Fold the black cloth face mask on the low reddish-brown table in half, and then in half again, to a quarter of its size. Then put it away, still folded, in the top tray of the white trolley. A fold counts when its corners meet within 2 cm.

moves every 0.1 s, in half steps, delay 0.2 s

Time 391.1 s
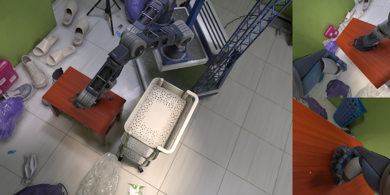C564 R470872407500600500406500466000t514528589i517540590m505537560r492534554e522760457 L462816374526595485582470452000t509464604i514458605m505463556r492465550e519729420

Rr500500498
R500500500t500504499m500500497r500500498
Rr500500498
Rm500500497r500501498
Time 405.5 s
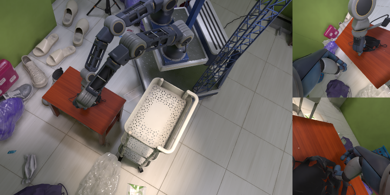C564 R461867397500600500481500402012t515523590i515556592m506537562r492534556e499775480 L462817374526595485582470452000t509464604i514458605m505463556r492465550e519729420

R498516500
R502512500
hold
R502500500
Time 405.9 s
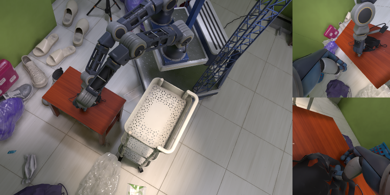C564 R460872397500600499479499402012t515523590i515556592m506537562r492534556e501781479 L462817374526595485582470452000t509464604i514458605m505463556r492465550e519729420

hold
Rt500500501
hold
Rt500504501i500496501
Rt500505500
Rt500504500i500495500
Ri501495500
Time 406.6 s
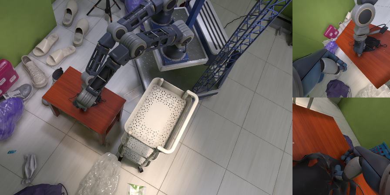C564 R460873397500600499479499402009t515524590i515554592m506537562r492534556e501781479 L462817374526595485582470452000t509464604i514458605m505463556r492465550e519729420

Rt500501500i501495500
Rt500501500i501495500
Rt500497500i500495500
Ri500495500
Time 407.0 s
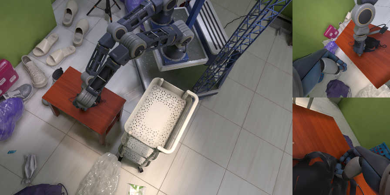C564 R460873397500600499479499402003t515528590i516549592m506537562r492534556e501781479 L462817374526595485582470452000t509464604i514458605m505463556r492465550e519729420

R501502502i500495500
Ri501496500
Ri501496499
Rt500501501i500499500
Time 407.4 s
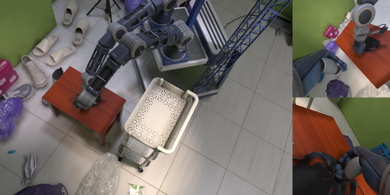C564 R460873397500600499479499402002t515525590i516543591m506537562r492534556e501781479 L462816374526595485582470452000t509464604i514458605m505463556r492465550e519729420

Rt500504499i500498498m500500498r500500498
Rt500504499i500497498m500500497
Rt501504499r500500497
R502500500i501497499m500500497
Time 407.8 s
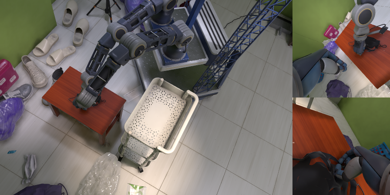C564 R460873397500600499479499402000t515527589i516540590m506537561r492534555e501781479 L462817374526595485582470452000t509464604i514458605m505463556r492465550e519729420

Rt501504500r500500498
Rt500504500i500496498m500500497r500500498
Rr500500498
Rm500500497r500500498
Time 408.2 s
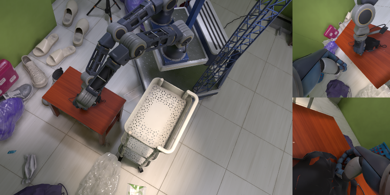C564 R460873397500600499479499402000t515529589i518539590m506537558r492534552e501781479 L462817374526595485582470452000t508464604i514458605m505463556r492465550e519729420

Rt501504499r500501498 Lr500499499
hold
R502498500r500501499
R502494500r500501499
R500490502502500500500
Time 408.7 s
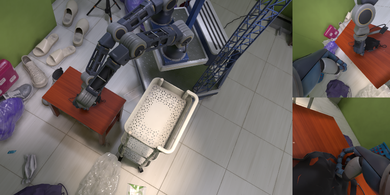C564 R460873397500600499479499402000t514529589i519539590m506537555r492535549e501781479 L462817374526595485582470452000t508464604i514458605m505463556r492464549e519729420

R500482502t501504499
R503474503
R502466511
R502462519
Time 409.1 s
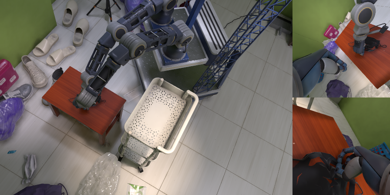C564 R461871397500600500479500402000t514530589i519539590m506537555r492535548e500777479 L462817374526595485582470452000t508464604i514458605m505463556r492464549e519729420

R500462527498502501500
R502468533493500502500
R501476539487500501500
R502482542485500503500
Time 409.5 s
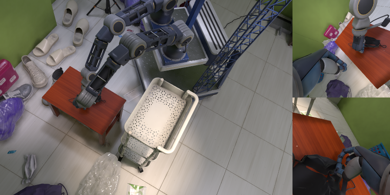C564 R461863401499600499478499402000t514530590i519539591m506537555r492535548e494765485 L462816374526595485582470452000t508464604i514458605m505463556r492464549e519729420

R503486538487500503500
R502488527489500502500
R501492515494500501500
hold
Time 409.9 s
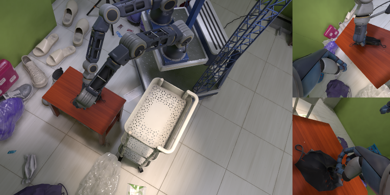C564 R461860409497599489479489403000t514530590i519539591m506537555r492535548e487762497 L462816374526595485582470452000t508464604i514458605m505463556r492464549e519729420

hold
hold
hold
hold
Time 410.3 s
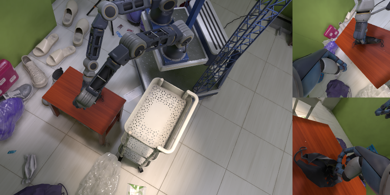C564 R461859410497599487479487403000t514530590i519539590m506537555r492535548e486762499 L462816374526595485582470452000t508464604i514458605m505463556r492464549e519729420

hold
hold
hold
hold
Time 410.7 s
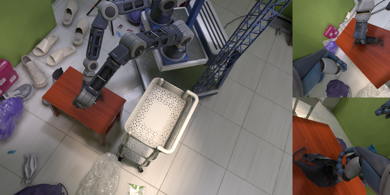C564 R461859410497599487479487403000t514530590i519539590m506537555r492535548e486762499 L462816374526595485582470452000t508464604i514458605m505463556r492464549e519729420

hold
hold
R501502513496500501500
R503506523491500502500
R502510533487500501500
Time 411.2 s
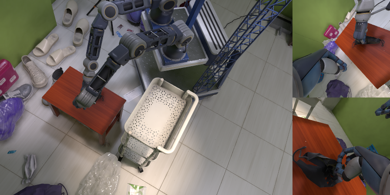C564 R461860411497599486479486403000t514530590i519539590m506537555r492535548e486763500 L462816374526595485582470452000t508464604i514458605m505463556r492464549e519729420

R503512540487498503500
R502514542485500503500
R503520538485500503500
R502526533487500503500
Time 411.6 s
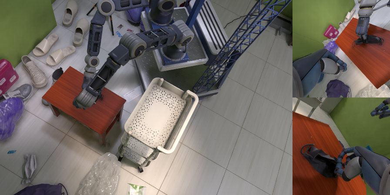C564 R461863419495597477479476405000t514530590i519539590m506537555r492535548e482770515 L462816374526595485582470452000t508464604i514458605m505463556r492464549e519729420

R502528527487500503500
R501524521489500502500
R501518515493500502500
R501508506496500501500
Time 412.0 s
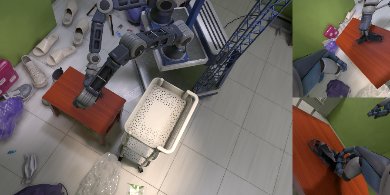C564 R462869425493594468480467408000t514530590i519539590m506537555r492535548e482784527 L462817374526595485582470452000t508464604i514458605m505463556r492464549e519729420

R500502502 L502498500
hold
hold
R502498500
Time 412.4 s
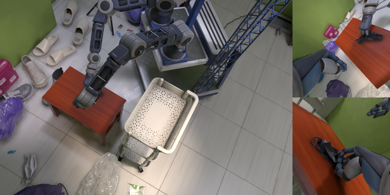C564 R462870425493594466480465408000t514530590i519539590m506537555r492535548e483788530 L462817374526595485582470452000t508464604i514458605m505463556r492464549e519729420

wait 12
Rt500502499i498500499m500500501r500500501
Rt500497500i497508501m500500504r500499504
Rt500493500i497515501m500499506r500499505
Rt500493501i497516501m500499506r500499505
Rm500500504r500499504
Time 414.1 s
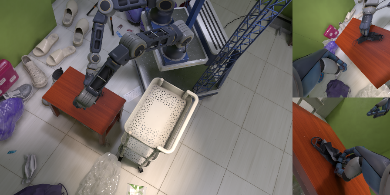C564 R462870425493594466480465408000t514528590i517543591m506537557r492535551e483788530 L462817374526595485582470452000t508464604i514459605m505463556r492464549e519729420

Ri499505500
hold
hold
hold
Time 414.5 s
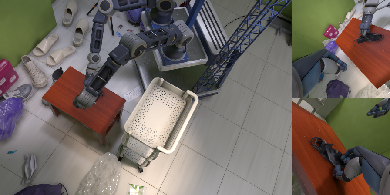C564 R462870425493594466480465408012t514522591i514557591m506537562r492533556e483788530 L462817374526595485582470452000t508464604i514459605m505463556r492464549e519729420

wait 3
R501492502504500501500
R501484504506500499500
R501476506509500498500
R502470507513500497500
R500458498515500497500
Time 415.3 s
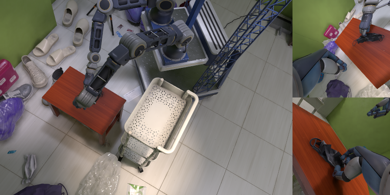C564 R462867426494595470480469407012t514522591i514557591m506537562r492533556e481780527 L462817374526595485582470452000t508464604i514459605m505463556r492464549e519729420

R500450484515500497500
R500446473515500497500
R502446466515500496500
R510444449520500494500
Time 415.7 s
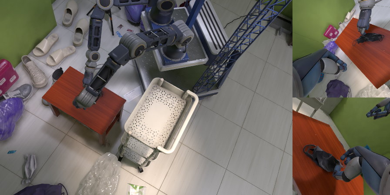C564 R462858424495598481479480404012t514522591i514557591m506537562r492533556e481761516 L462817374526595485582470452000t508464604i514459605m505463556r492464549e519729420

R518444434524500495500
R520450435521500497500
R517464448515500497500
R511480472509500498500
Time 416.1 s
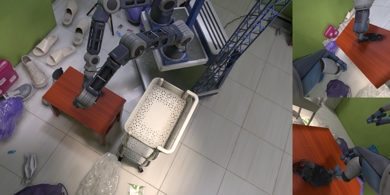C564 R465847412499600496479496402012t514522591i514557591m506537562r492533556e490744494 L462817374526595485582470452000t508464604i514459605m505463556r492464549e519729420

R504492491
L501498502
hold
hold
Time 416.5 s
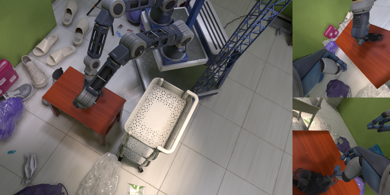C564 R466844408500600500479500402012t514522591i514557591m506537562r492533556e494742488 L462817374526595485582470452000t508464604i514459605m505463556r492464549e519729420

hold
R501498502 L500496500
hold
R501498502 L502498500
hold
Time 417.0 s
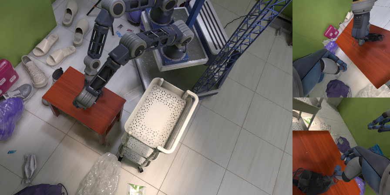C564 R466844408500600500479500402012t514522591i514557591m506537562r492533556e494742488 L462816374526595485582470452000t508464604i514459605m505463556r492464549e519729420

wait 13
Lm500499499
hold
hold
Rt506504502i499505503m499500503
Rt527517501i499524507m499504521r500500510
Rt539532492i503545502m498536542r498515535
Rt534544480i505549492m496581527r495555543
